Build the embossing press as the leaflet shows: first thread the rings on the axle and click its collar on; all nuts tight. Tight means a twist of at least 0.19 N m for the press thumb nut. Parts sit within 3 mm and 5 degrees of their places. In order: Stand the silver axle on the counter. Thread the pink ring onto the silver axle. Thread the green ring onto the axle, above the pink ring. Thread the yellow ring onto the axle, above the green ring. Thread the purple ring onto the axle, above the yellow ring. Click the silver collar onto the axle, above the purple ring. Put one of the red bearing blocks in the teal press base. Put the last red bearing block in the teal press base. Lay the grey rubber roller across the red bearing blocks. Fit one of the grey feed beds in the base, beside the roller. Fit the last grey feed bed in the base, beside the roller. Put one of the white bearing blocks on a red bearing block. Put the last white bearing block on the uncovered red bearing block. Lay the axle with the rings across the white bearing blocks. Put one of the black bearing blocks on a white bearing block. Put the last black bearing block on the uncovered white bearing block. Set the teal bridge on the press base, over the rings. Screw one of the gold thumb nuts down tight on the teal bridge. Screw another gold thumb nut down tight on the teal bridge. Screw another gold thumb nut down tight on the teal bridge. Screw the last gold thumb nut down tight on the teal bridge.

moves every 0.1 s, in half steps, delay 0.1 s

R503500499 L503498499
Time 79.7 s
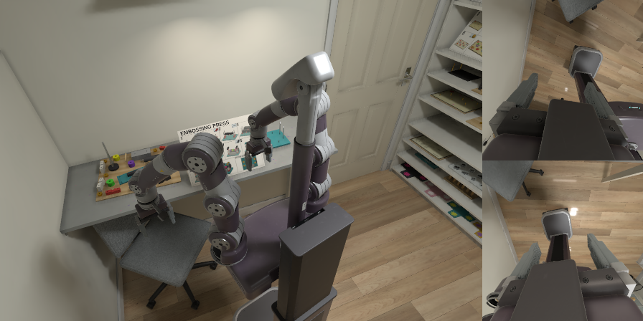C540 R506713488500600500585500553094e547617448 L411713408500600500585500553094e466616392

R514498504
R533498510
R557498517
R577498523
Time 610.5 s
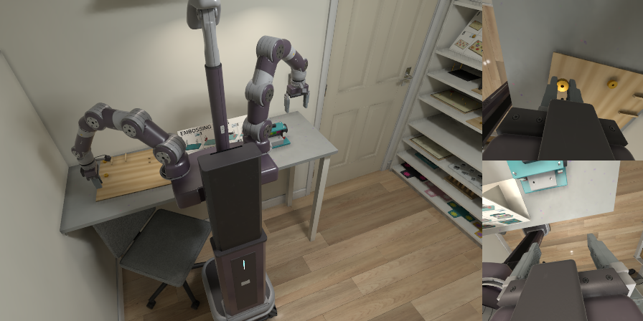C540 R557693570501600500594499534094e520599524 L307750508499600500467500594022e352641494

L562440504
L569450502
L571456501
L573460501
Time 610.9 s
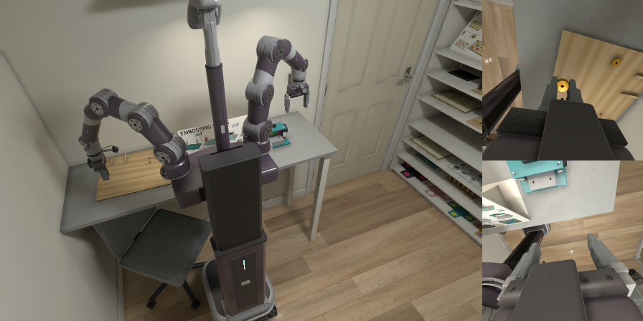C540 R557693570501600500594499534094e520599524 L321739508499600500467499594022e363627493

L577464503
L577468503
L577468503
L575466502
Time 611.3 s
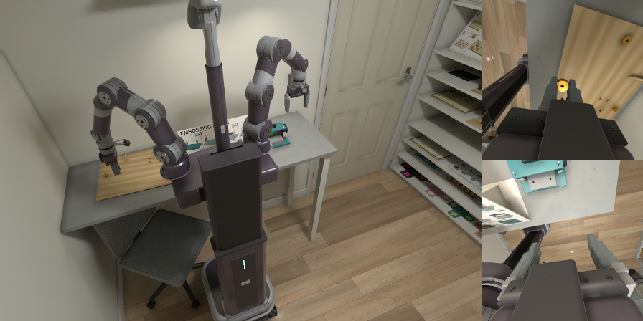C540 R557693570501600500594499534094e520599524 L337731509499600500467500594022e375617493

L575466502
L575466502
L575466502
L577466504
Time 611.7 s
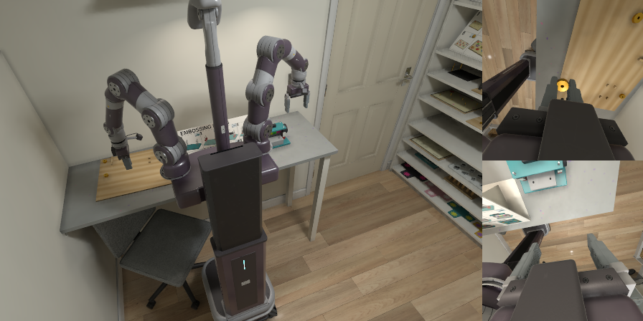C540 R557693570501600500594499534094e520599524 L354724510499600500467500594022e388609490

L573468503
L554476501
L534484501
L515492501
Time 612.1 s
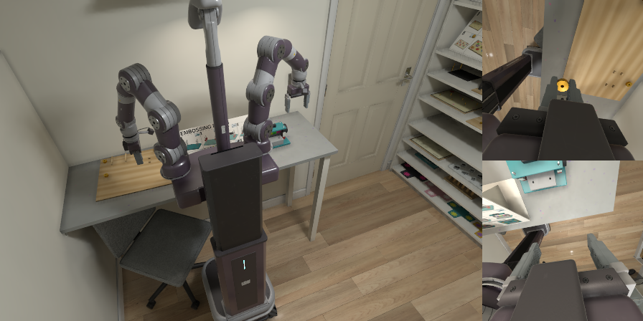C540 R558693570500600500594499534094e520599524 L366719511499600500467500594022e399605487

hold
hold
hold
hold
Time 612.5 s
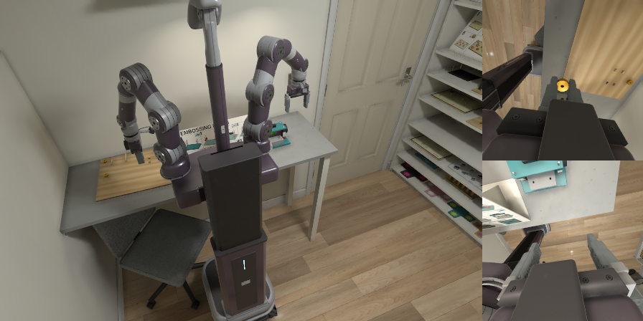C540 R557693570500600500594499534094e520599524 L366719511500600500467500594022e399605487

hold
B500497500
B499492500
B498485500
B498479500
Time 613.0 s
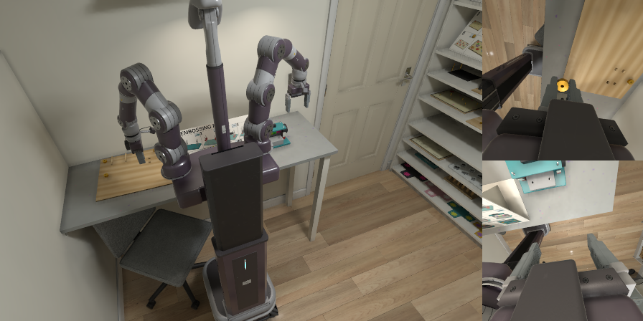C540 R560693571501600500594499534094e524599525 L369719511500600500467500594022e402605488

B498473500
B497468500
B496463500
B495457500
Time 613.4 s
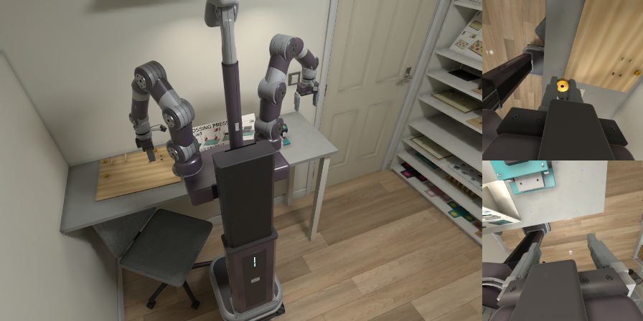C540 R574693574501600500594499534094e537599528 L383719515500600500467500594022e416605491

B495452500
B495448500
B494445499
B494441499
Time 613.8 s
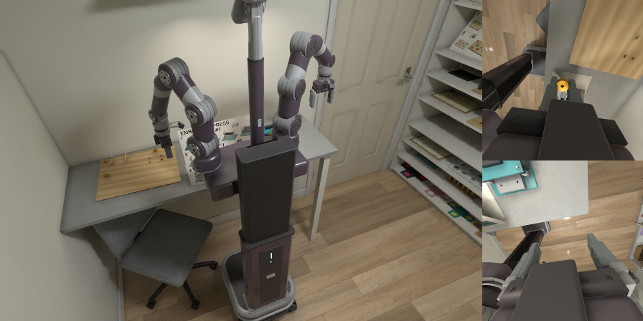C540 R596693580501600500594499534094e559599534 L405719520500600500467500594022e438605497

B494438500
B494435500
B493433500
B493431500
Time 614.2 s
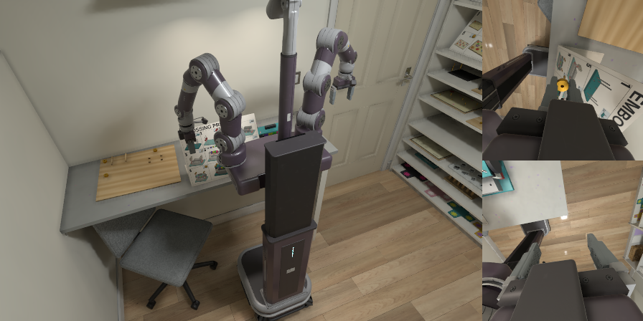C540 R624693587501600500594499534094e587599541 L433719528500600500467500594022e466605504

B493430500
B493430500
B493430500
B493430500
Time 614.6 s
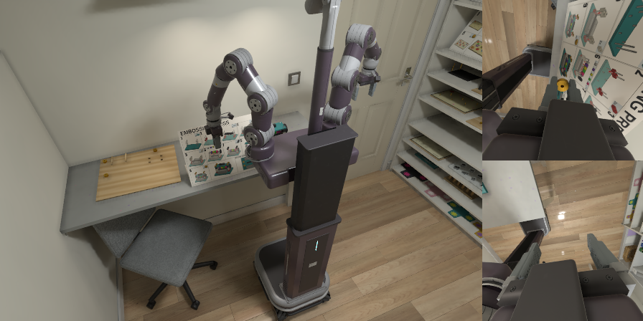C540 R655693594500600500594500534094e617599549 L464719535500600500467500594022e496605512

B493431500
B493433499
B493436499
B494438500
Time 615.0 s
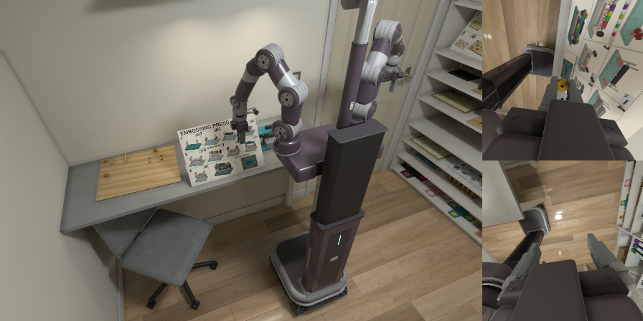C540 R684693601500600500594500534094e646599556 L493719543500600500467500594022e525605519

B494440500
B494444500
B495448500
B495452500
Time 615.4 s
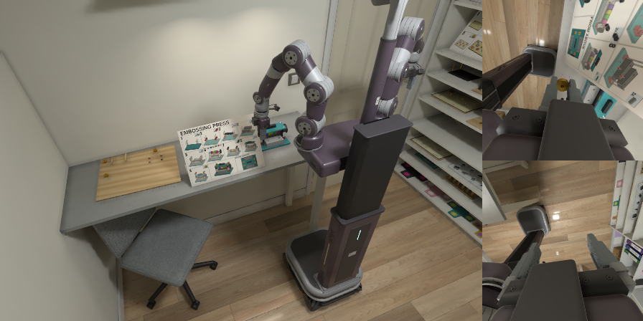C540 R709693608500600500594500534094e671599562 L518718549500600500467500594022e550605525

B496457500
B496462500
B497468500
B497473500
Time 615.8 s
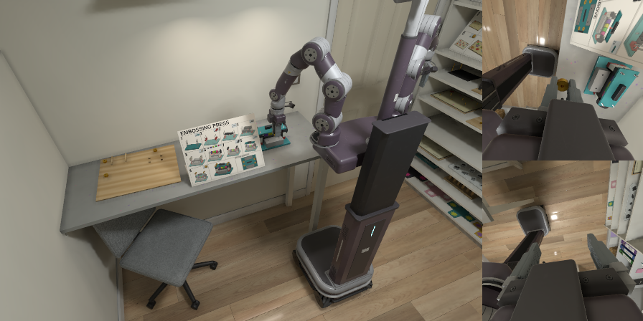C540 R725693612500600500594500534094e687599566 L534719553500600500467500594022e566605529

B498479500
B498485500
B499491500
hold
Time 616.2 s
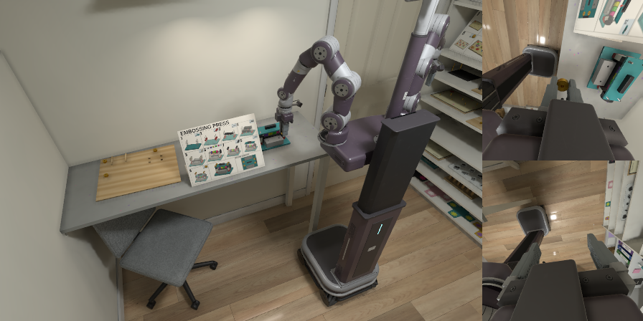C540 R732693613500600500594500534094e694599568 L541719555500600500467500594022e573605531

hold
L496500501
L501502515
Re500502500 L506504534e487500525
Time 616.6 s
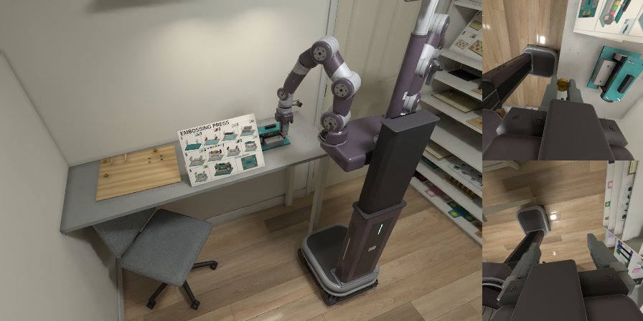C540 R731693613501600500594499534094e695599568 L541719556500600500467500594022e573605532

L508508553
L506512565
L504512571
L502512570
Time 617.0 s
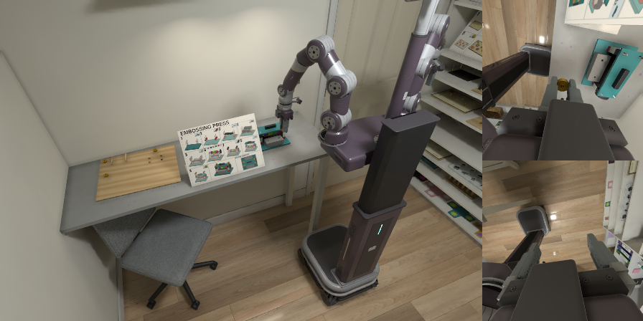C540 R732693613500600500594500534094e694599568 L542721569500600499467501594022e570607541

L505512569
L506514570
L506512570
L506512570
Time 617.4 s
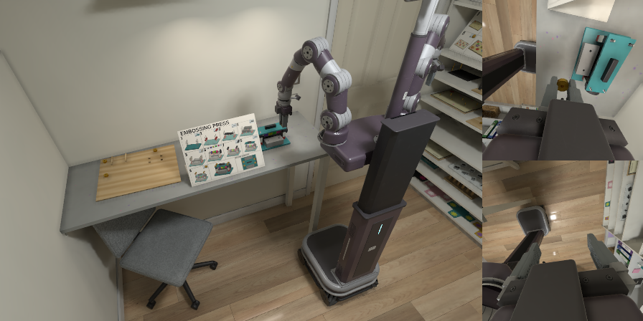C540 R732693613501600500594499534094e694599568 L543725585500600499467501594022e568612551

L506512571
L504512571
L503514568
L503518568
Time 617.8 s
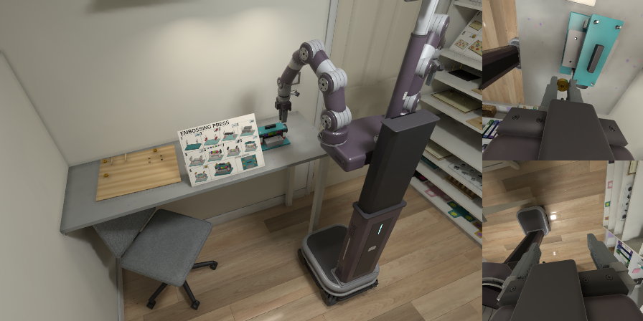C540 R732693614501600500594499534094e694599568 L545728601500600499467501594022e567618561

L501520568
L497522566
L493524567
L492522563
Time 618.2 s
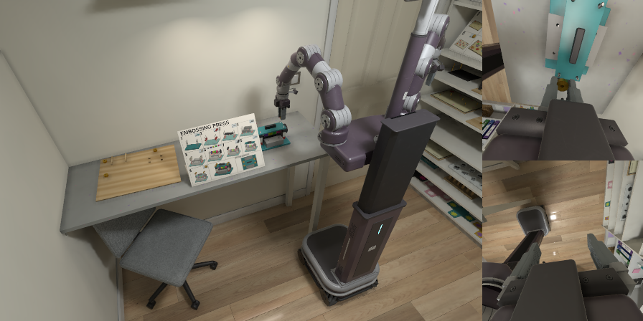C540 R732693614500600500594500534094e694599568 L544733616500600499467501594022e565627572

L495516547
L497510528
L499512510
L497516501
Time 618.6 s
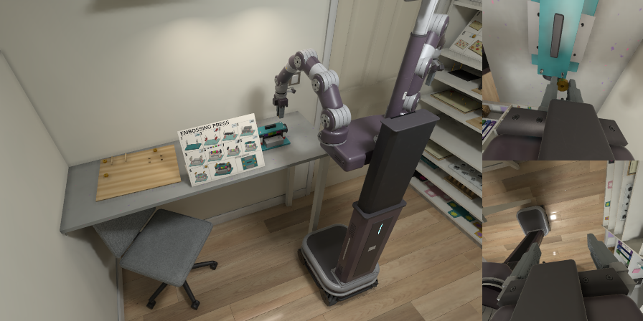C540 R732693614500600500594500534094e694599567 L544737623500600500467500594022e565632576

L499516497
L499514497
L499512497
L499510497
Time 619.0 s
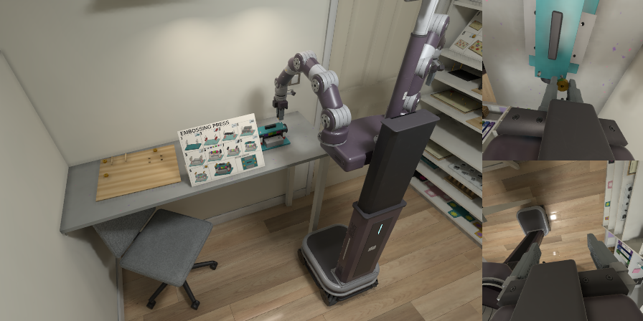C540 R732693614500600500594500534094e694599568 L544740623500600500467500594022e564635577

L501506498
L501502498
hold
hold
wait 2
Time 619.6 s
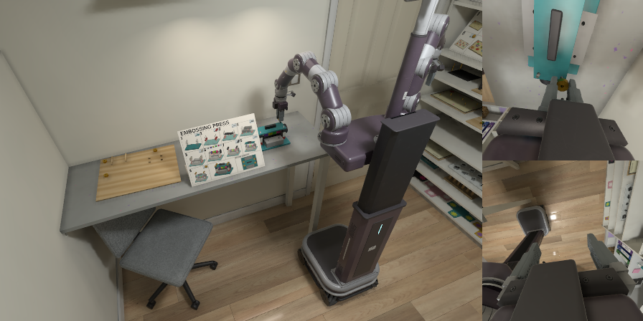C540 R732693614500600500594500534094e694599568 L544741623500600500467500594022e564635578

hold
L499498496
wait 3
L501500498
L501502496
L503502497
